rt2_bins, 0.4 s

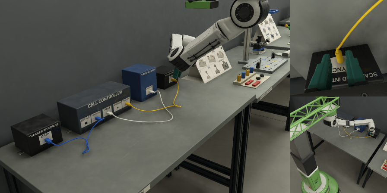R 866 -305 78, 35 0 -94, -1 100 -1, 27. Base. Camera -87 1056 629, 62 -69 -38, -76 -65 -5

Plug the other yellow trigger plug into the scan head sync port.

0 78 127 162 129 128 128 46 128 128 128
